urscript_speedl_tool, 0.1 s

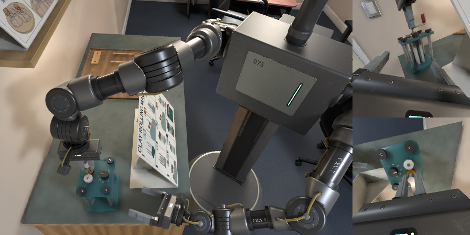R -240 719 377, 0 100 0, -100 0 -7, 17. L -68 799 297, -95 0 30, 26 50 83, 110. Base. Camera 920, 5 77 64, 100 -7 0

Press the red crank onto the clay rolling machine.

speedl(in_tool([-0.001, 0.001, 0.007, 0.00, 0.00, 0.00]), a=5) # right
rq_move(255) # right
speedl(in_tool([0.000, 0.000, 0.000, 0.00, 0.00, 0.00]), a=5) # left
rq_move(0) # left
set_base([0.000, 0.000, 0.00])
